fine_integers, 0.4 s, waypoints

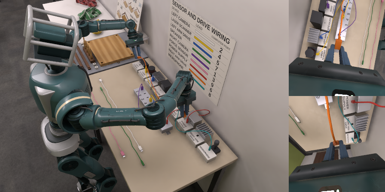R 546 -289 237, -2 -23 -97, 100 1 -3, 16. L 555 269 240, -1 -50 -87, -100 1 1, 16. Base. Camera -12 -936 1167, 33 64 -70, 89 -46 0
54631,-28872,23729,20930,21228,-2738,1599,55472,26926,24015,19197,-19245,4998,1608,0,0,0

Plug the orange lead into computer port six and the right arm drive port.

57310,-18309,20650,22775,23019,1139,37,59655,22928,21891,17517,-17556,7182,0,-2,-1,0
